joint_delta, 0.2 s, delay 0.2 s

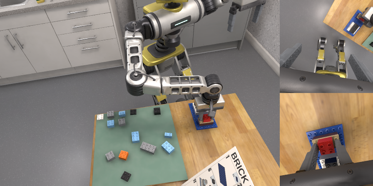R joints 80 31 -89 91 -98 86 85, 469 -118 51, 0 0 -100, -42 -91 0, 39. L joints 131 30 -91 93 -53 106 -117, 370 105 386, 0 0 -100, -9 -100 0, 110. Torso joints 324. Base. Camera 851 -563 823, -65 25 -72, 48 87 -13

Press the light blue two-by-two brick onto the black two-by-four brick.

R521510514517520525504500 B500500500
